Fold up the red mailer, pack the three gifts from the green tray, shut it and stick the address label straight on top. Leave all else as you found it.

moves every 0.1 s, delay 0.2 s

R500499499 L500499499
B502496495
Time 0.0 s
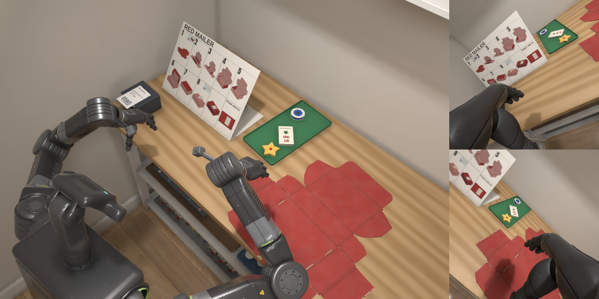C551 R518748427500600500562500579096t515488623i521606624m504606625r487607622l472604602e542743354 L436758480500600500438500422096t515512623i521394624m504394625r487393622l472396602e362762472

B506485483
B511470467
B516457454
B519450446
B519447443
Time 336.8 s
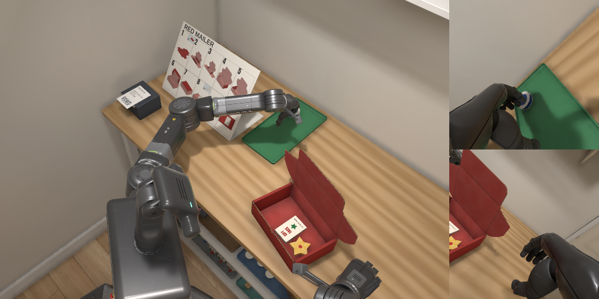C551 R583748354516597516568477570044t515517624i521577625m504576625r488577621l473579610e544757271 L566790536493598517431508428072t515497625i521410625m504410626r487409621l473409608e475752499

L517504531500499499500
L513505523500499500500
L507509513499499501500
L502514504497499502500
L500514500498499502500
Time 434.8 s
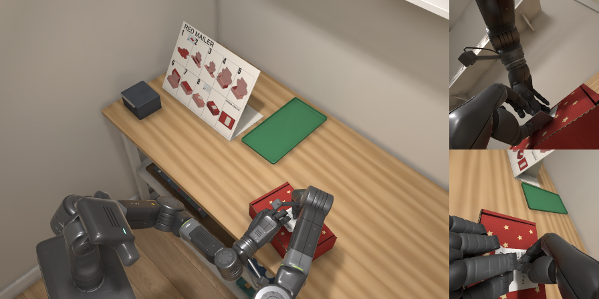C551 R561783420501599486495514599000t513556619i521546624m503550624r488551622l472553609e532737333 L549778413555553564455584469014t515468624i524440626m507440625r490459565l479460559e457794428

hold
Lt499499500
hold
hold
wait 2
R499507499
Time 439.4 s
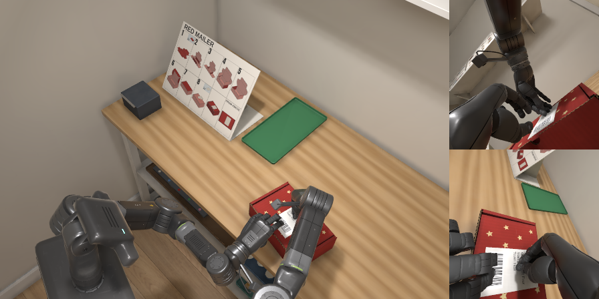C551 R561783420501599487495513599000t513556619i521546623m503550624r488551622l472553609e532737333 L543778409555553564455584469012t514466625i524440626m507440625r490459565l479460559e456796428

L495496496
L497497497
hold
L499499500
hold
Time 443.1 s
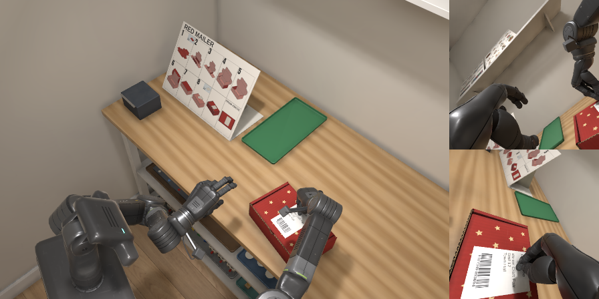C551 R565783423501600501491499600000t513556619i521546624m503550624r488551622l472553609e532741332 L506755423555553564455584469060t515491625i524416626m507416626r490459565l479460559e440802436

R499504498
R499501498
R499496499
R498492498
R491490494
R484491489 L499499499
R481497486e510497474
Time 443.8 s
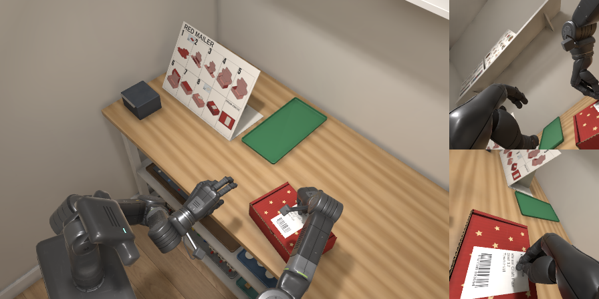C551 R565782423500600500491500600000t513556619i521547624m503551624r488551622l472553609e532740332 L506755423555553564455584469060t515491625i524416626m507416626r490459565l479460559e440802436

R481503487
R487506492
R494506497
R499506499
R500506499
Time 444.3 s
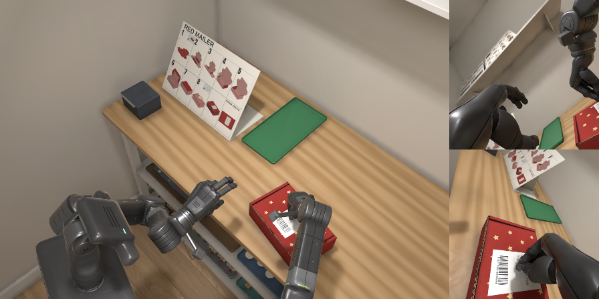C551 R557782418501600500491500600000t513556619i521547624m503551624r488551622l472553609e536740321 L506755423555553564455584469060t515491625i524416626m507416626r490459565l479460559e440802436

R500505499
R500506499
R500507499
R500507499
hold
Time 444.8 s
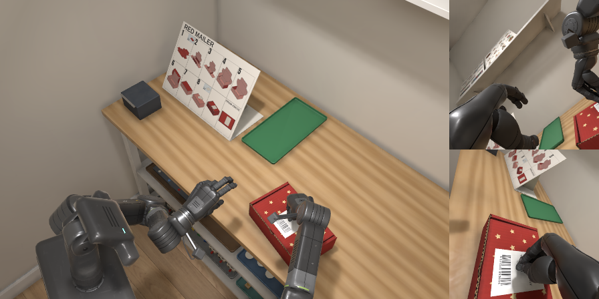C551 R557783418501600501491499600000t513556619i521547624m503550624r488551622l472553609e536741321 L506755423555553564455584469060t515491625i524416626m507416626r490459565l479460559e440802436

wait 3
R500504499
R500500499
R499496499
R498492498
R491490493
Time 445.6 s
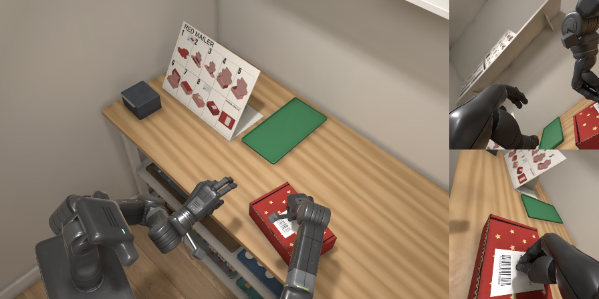C551 R557783418500600500491500600000t513556619i521547624m503550624r488551622l472553609e536740321 L506755423555553564455584469060t515491625i524416626m507416626r490459565l479460559e440802436

R484491488
R480497486e505495481
R482503488
R488506492
R495506497
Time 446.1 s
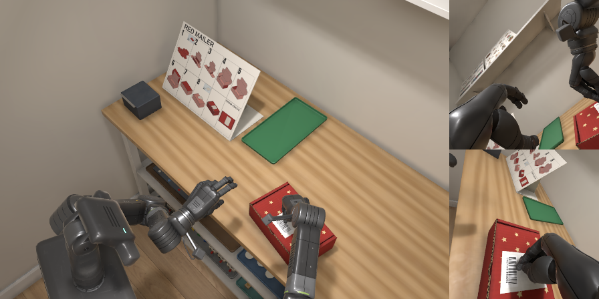C551 R552780414501600500491500600000t513556619i521547624m503551624r488551622l472553609e538738315 L506755423555553564455584469060t515491625i524416626m507416626r490459565l479460559e440802436

R499506500
R499506500
R499505500
R499506499
R499506499
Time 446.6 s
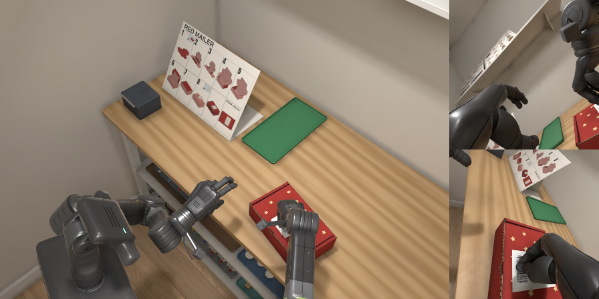C551 R549783412501600500491500600000t513556619i521547624m503550624r488551622l472553609e539739313 L506755423555553564455584469060t515491625i524416626m507416626r490459565l479460559e440802436

R499507499
hold
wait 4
R499504499
R499500498
R499494498
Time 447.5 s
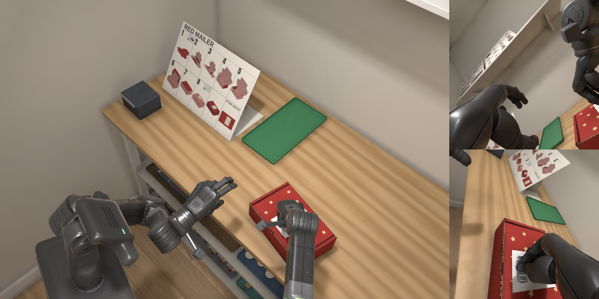C551 R549784413501600501491499600000t513556619i521546624m503550624r488551622l472553609e538740313 L506755423555553564455584469060t515491625i524416626m507416626r490459565l479460559e440802436

R499488499
R498482500
R498481500
R498487500
hold
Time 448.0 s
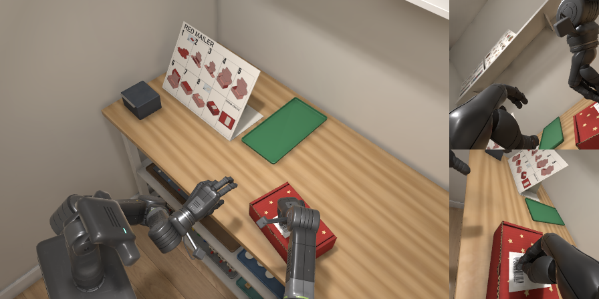C551 R549778412500600500491500600000t513556619i521547624m503551624r488551622l472553609e538737313 L506755423555553564455584469060t515491625i524416626m507416626r490459565l479460559e441802436

hold
hold
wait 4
R501489494t505514492i499490495m501495497r500502500l500502500
R503479487t503493501i500507501m500508500r500509501l498513502
R505470480501502500500t501467506i500528503m499526502r499527501l498525502e502485482
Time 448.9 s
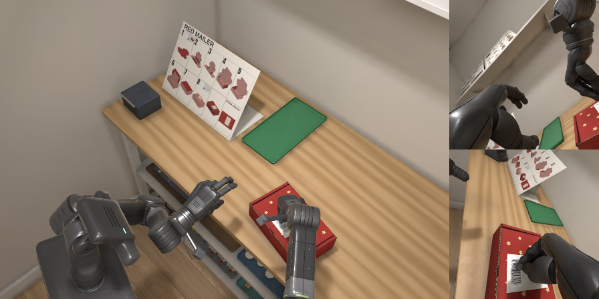C551 R549777412500600500491500600000t513556619i521547624m503551624r488551622l472553609e538736313 L506755423555553564455584469060t515491625i524416626m507416626r490459565l479460559e440802436

R507470473501503500500t500454506i500536503m500531502r500530500l501528500
R510474465502507499500t500454507i500529502m499527502l502520498
R511480460503511499500t501473501i499518499m502513499r501511498l502510498
R512484457504513500500m501505499r500504499l501505499e499494453
R513484457504513500500
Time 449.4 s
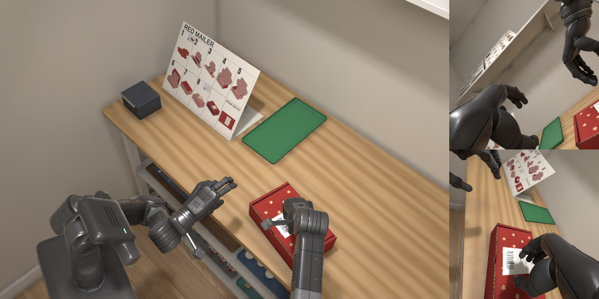C551 R553764399502600502499498600049t514515625i523579626m503581626r487582622l472583610e539731297 L506755423555553564455584469060t515491625i524416626m507416626r490459565l479460559e441802436

R513485457504513499500
R512485457504513499500l500501500
R512486457504513500500
R512486457504513500500e487499460
R512485457504513499500 Le498499500
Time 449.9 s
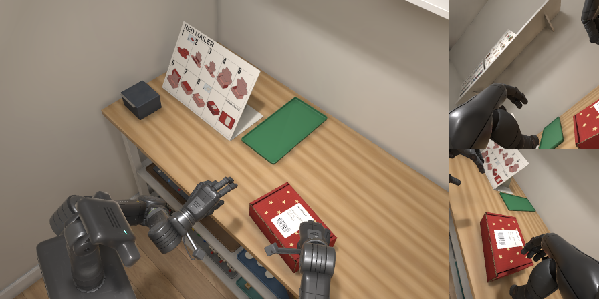C551 R560756377504599510522490597060t515509624i521584625m504584625r487585621l473587609e536730273 L506755423555553564455584469060t515491625i524416626m507416626r490459565l479460559e441802436

R511484458504513499500
R509489465502511500500
R507489474502508499500
R503494486
R500497495500501500500
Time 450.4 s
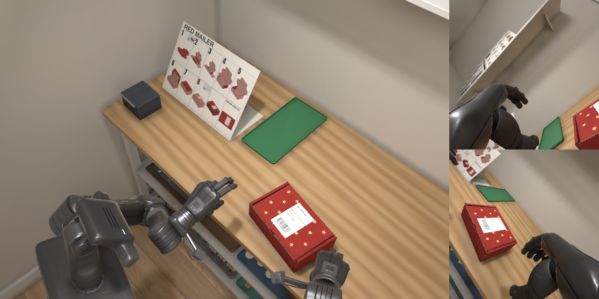C551 R566749356508599515543483589060t515509624i521584625m504584625r487585621l473587609e528731257 L506755422555553564455584469060t515491625i524416626m507416626r490459565l479460559e440802436

hold
hold
hold
hold
hold
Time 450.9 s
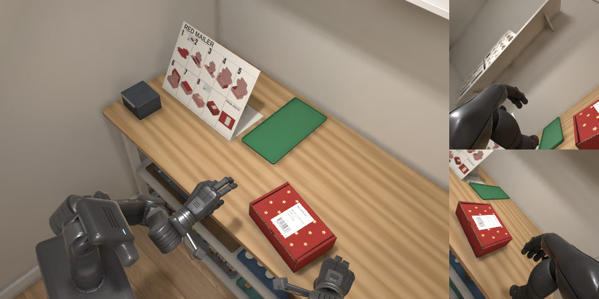C551 R567749354508598515545483588060t515509624i521584625m504584625r487585621l473587609e528731256 L506755423555553564455584469060t515491625i524416626m507416626r490459565l479460559e440802436

R498499501
hold
hold
hold
hold
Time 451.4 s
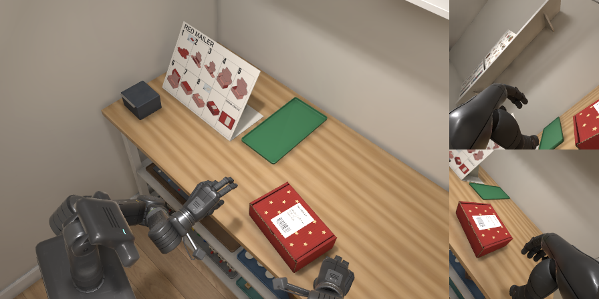C551 R567749354508598515544483588060t515509624i521584625m504584625r487585621l473587609e528731256 L506755423555553564455584469060t515491625i524416626m507416626r490459565l479460559e440802436

hold
hold
hold
hold
hold
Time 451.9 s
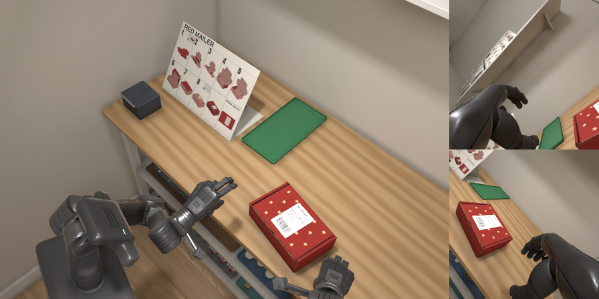C551 R567749354508598515544483588060t515509624i521584625m504584625r487585621l473587609e528731256 L506755423555553564455584469060t515491625i524416626m507416626r490459565l479460559e440802436

done
